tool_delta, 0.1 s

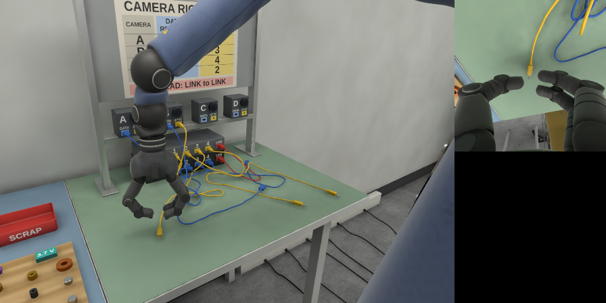R -167 437 637, 1 100 -7, 97 0 24, 22, tips 0 -23 158, 15 22 160, -15 22 160. Base. Camera 1296, 1 38 93, 100 -2 0

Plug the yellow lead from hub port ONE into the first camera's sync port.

R503500505500500502501t500500500i500500500m500500500 B500500500
